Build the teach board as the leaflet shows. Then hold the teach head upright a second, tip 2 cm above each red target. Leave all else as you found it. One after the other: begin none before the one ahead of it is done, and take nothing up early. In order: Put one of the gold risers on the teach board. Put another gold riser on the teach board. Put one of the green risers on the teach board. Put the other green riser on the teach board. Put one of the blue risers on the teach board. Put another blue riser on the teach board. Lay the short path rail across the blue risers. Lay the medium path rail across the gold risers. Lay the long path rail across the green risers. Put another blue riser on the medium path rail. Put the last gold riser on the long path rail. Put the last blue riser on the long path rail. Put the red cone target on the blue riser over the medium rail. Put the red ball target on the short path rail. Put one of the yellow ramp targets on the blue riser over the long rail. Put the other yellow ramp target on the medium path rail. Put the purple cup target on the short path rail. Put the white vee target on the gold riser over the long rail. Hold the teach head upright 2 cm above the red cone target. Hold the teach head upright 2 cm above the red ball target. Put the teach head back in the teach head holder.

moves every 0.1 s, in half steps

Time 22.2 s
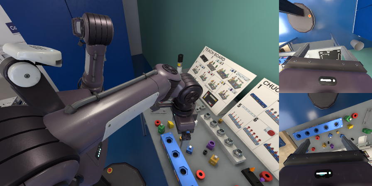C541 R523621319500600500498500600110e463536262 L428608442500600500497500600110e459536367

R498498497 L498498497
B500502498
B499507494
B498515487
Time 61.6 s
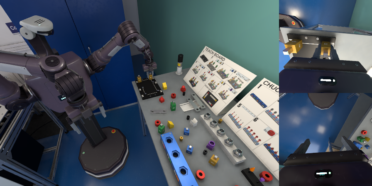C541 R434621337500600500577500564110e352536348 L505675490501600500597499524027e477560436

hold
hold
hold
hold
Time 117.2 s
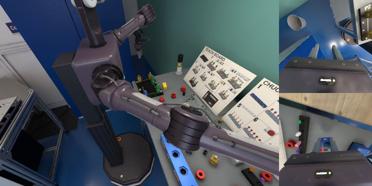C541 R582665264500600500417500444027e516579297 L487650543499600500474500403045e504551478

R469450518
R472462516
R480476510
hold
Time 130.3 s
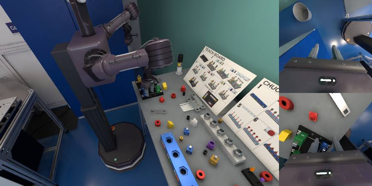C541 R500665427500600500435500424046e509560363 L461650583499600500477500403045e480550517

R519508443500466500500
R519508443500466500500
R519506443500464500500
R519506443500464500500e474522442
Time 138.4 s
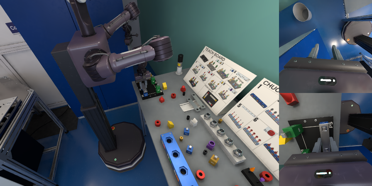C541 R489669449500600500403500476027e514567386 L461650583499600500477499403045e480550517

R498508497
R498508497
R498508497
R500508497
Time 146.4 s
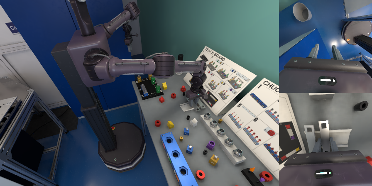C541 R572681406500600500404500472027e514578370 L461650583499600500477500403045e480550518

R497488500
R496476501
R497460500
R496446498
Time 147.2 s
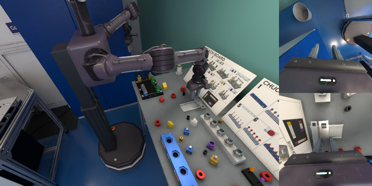C541 R571661407500600500404500471027e512567365 L461650583499600500477500403045e480550518

R454460542500476500500
R442486556498470501500
R439498561498466501500
R438498564500466500500
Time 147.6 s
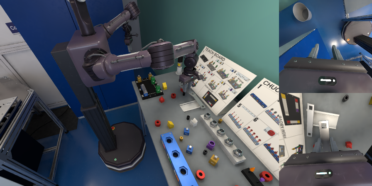C541 R559656418500600499413500451027e511563366 L460650583499600500477500403045e480550518

R438496564503466500500e501488524
R435496564501466502500
R436496561500466500500
R437496563500466500500
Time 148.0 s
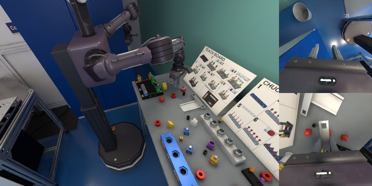C541 R547655431500600500427500432027e511561371 L461650583499600500477499403045e480550517

R437498560500466500500
R436496558501466502500
R435496559501466502500
R434496562500464500500
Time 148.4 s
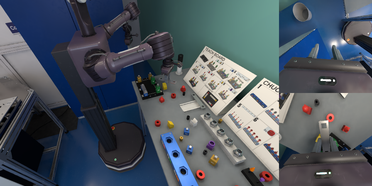C541 R532655447500600500450500414027e512560379 L461650583499600500477500403045e480550517

R434496562500466500500e498492557
R436498561502466499500
R437498560503466500500
R438498557501466502500
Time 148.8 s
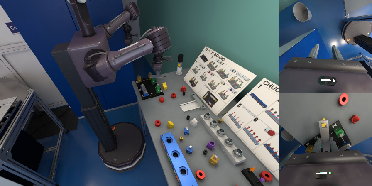C541 R518655461500600500474500403027e511559391 L460650583499600500477499403045e480550517

R439500559500466500500
R439500561500466500500
R437498563500466500500e481494572
R437498563502466499500
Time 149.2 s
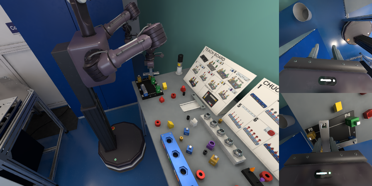C541 R506655473500600500497500400027e508558406 L461650583499600500477500403045e480550517

R441500557502468499500
R449504549501472502500
R465514534501480502500
R479526518500488500500
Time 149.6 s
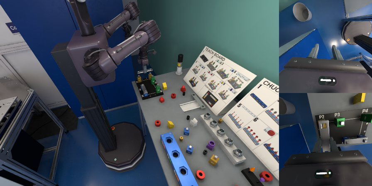C541 R493656486500600500522500402027e504559417 L460650583499600500477500403045e480550517

R490526507
R496516501
R498506497
hold
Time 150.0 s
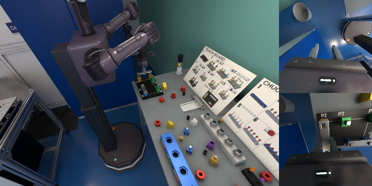C541 R492661488500600500524500403027e503561420 L461650583499600500477500403045e480550517

hold
hold
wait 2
R500500497
hold
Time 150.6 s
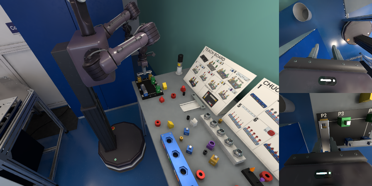C541 R492661487500600500524500403027e503561420 L461650583499600500477499403045e480550517

R499498496
hold
hold
hold
R499500498
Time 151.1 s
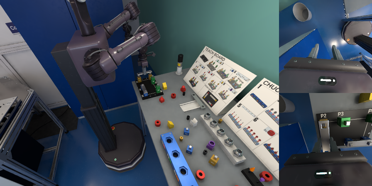C541 R493661487500600500524500403027e503561420 L461650583499600500477500403045e480550517

R499506498
R498510497
R498508497
R498506497
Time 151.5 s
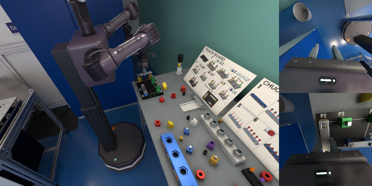C541 R492663487500600500524500403027e503562420 L461650583499600500477499403045e480550517

R499506498
R499508498
R499508498
R499508498
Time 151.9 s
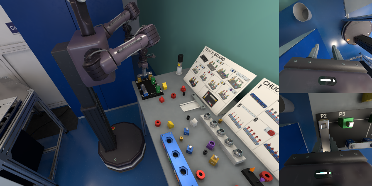C541 R493665487500600500524500403027e503563421 L461650583499600500477500403045e480550517

R498508497
R498508497
R498506497
R498506497
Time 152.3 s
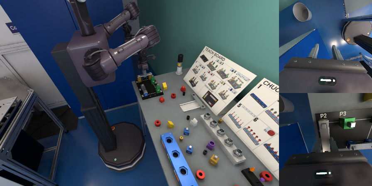C541 R492667487500600500524500403027e503565421 L461650583499600500477500403045e480550517

R498508497
R499508498
R499508498
R499512498
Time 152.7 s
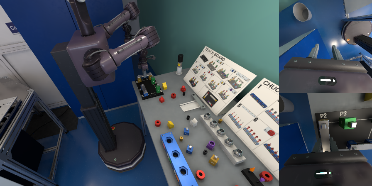C541 R492668487500600500524500403027e503565421 L460650582499600500477500403045e480550517

R499498498
hold
hold
hold
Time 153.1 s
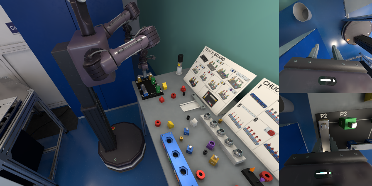C541 R493668488500600500524500403027e503565421 L461650583499600500477499403045e480550517

hold
hold
R498500497500500500515
R498500497500500500513
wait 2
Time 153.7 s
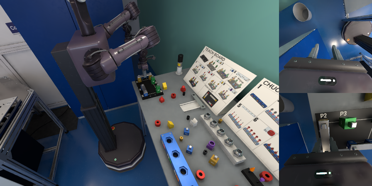C541 R492668487500600500524500403030e503565421 L461650583499600500477500403045e480550517

hold
R499498498
hold
hold
R498490497
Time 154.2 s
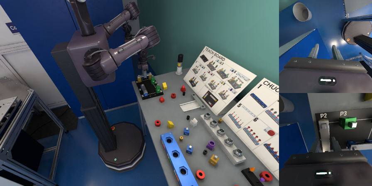C541 R492668488500600500524500403040e503565421 L461650583499600500477499403045e480550517

R496478498
R499460498502500499500
R502444496
R510440487500504500500
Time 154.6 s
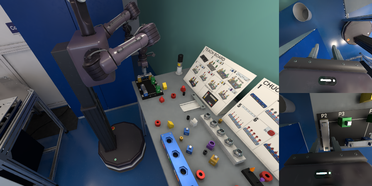C541 R493660488501600501524500403040e503561419 L461650583499600500477499403045e480550517

R522448476500510500500
R540472460500522500500
R556496448500532500500
R565508441500534500500
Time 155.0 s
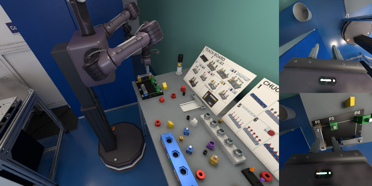C541 R501653480501600500508500400040e507558410 L460650583499600500477499403045e480550517

R567510439500534500500
R564512439500534500500
R564512439500536500500e512508453
R567512439500536500500
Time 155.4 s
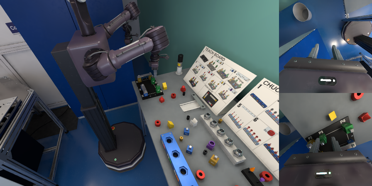C541 R516656467500600500481500402040e511560397 L461650583499600500477499403045e480550517

R570510440500534500500
R570508437500534500500
R566504435500536500500
R565506436499536498500
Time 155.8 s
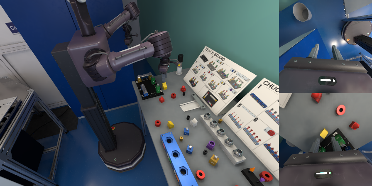C541 R532658454500600500456500410040e513562386 L461650583499600500477499403045e480550517

R563510440499534498500
R564510442500534500500
R565510441500534500500e501508482
R565510441500534500500
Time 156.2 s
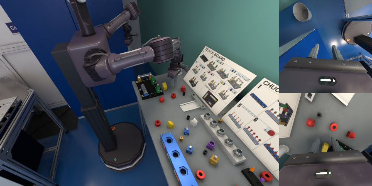C541 R545660443500600500436500423040e513565380 L461650583499600500477499403045e480550517

R565508441500536497500
R563510437499536498500
R563510437500534500500
R563508440500534500500
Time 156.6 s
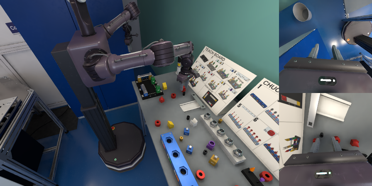C541 R562663428500600500416500446040e514568376 L461650583499600500477500403045e480550517

R561508441500534500500
R556508445499532498500
R551506451500530497500
R542506459502524499500
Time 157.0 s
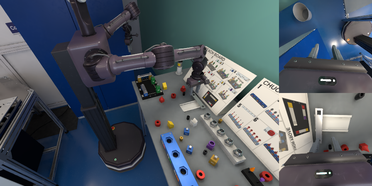C541 R575665416500600499405500469040e514572378 L461650583499600500477500403045e480550517

R534508465500518500500
R525518474499514498500
R518528481499512498500
R510536487500508500500
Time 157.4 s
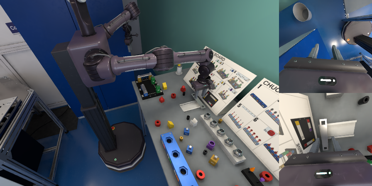C541 R582669411500600499402500480040e515578383 L461650583499600500477500403045e480550517

R505536494
R499528498
R496516498
hold
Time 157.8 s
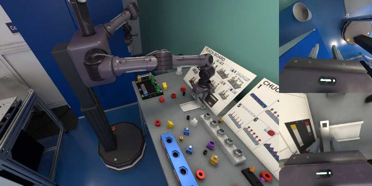C541 R584676410500600499402500481040e515583387 L461650583499600500477500403045e480550517

hold
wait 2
R493500498
R490500497
hold
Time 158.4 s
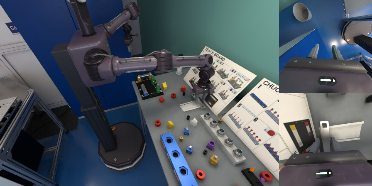C541 R583676410500600499402500481040e515583386 L461650583499600500477499403045e480550517

hold
R493498498
hold
R495500496
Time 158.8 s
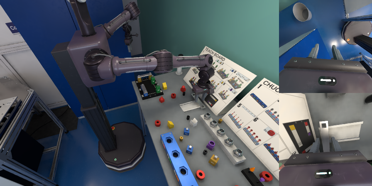C541 R583676410500600499402500481040e515582386 L461650583499600500477500403045e480550517

R495508496
R493516498
R496520498500498500500
R498518497
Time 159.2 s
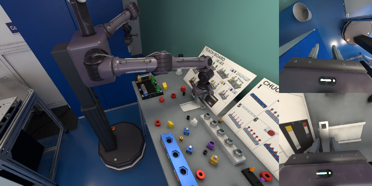C541 R583679410500600499402500481040e515585387 L461650583499600500477500403045e480550517

R495510496
hold
hold
R495498496502500499460
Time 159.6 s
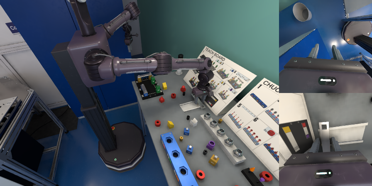C541 R583681410500600499402500480040e515586388 L461650583499600500477500403045e480550517

hold
hold
hold
hold
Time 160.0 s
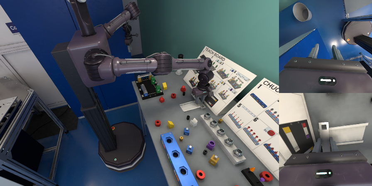C541 R583681410500600500402500480028e515586387 L461650583499600500477500403045e480550517

hold
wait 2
R493490498
R494478499
R494460499
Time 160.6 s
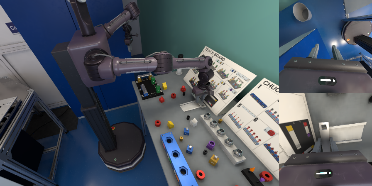C541 R583679410500600500402500480027e515584386 L461650583499600500477500403045e480550517

R492442499498500501500
R490430497e500458500
R487424500
R478422507
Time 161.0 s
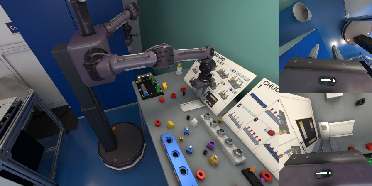C541 R582662411500600499402500480027e515574383 L461650583499600500477500403045e480550518

R462428519
R441454535
R423480548e493468478
R414492552501498502500
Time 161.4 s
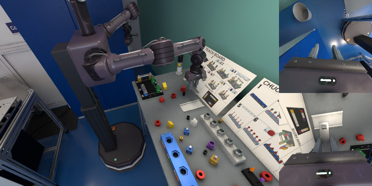C541 R571654418500600499402500480027e513565374 L461650583499600500477500403045e480550518

R413494551e493482488
R414494552501498502500e494478502
R417494553
R415494554500498500500
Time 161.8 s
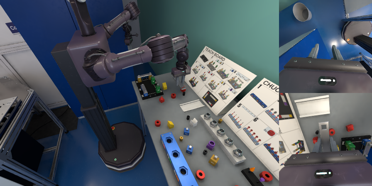C541 R550653432500600499402500479027e512560372 L461650583499600500477500403045e480550517

R411496555e500494517
R413492553e499482526
R415490549501498502500e497476530
R416492551
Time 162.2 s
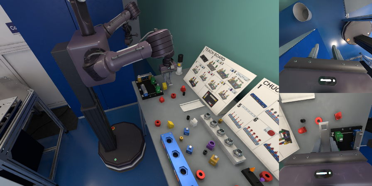C541 R531651444500600499402500478027e511557376 L461650583499600500477500403045e480550518

R417494550
R423496548500498500500
R432500543
R451514532e502506536
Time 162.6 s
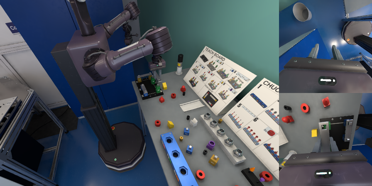C541 R517651454500600499403500477027e512557384 L461650583499600500477500403045e480550517

R470526517501498502500
R486524505
R496516498
R499508496
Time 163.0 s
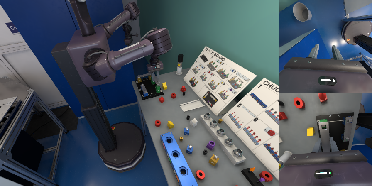C541 R513657456500600499403499476027e512559387 L461650583499600500477500403045e480550517

hold
hold
hold
hold
hold
